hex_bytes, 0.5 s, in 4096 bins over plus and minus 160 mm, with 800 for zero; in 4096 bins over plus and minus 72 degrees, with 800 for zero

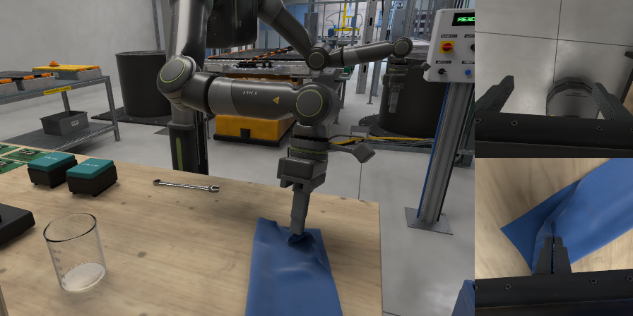R 98 319 458, -14 96 -24, -46 -28 -84, 2. L 577 283 1173, 0 100 0, -37 0 -93, 110. Camera 361, -1 38 92, 100 2 0

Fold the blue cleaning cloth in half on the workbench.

8906EE7A68116B8C95FF6805802802800800800000
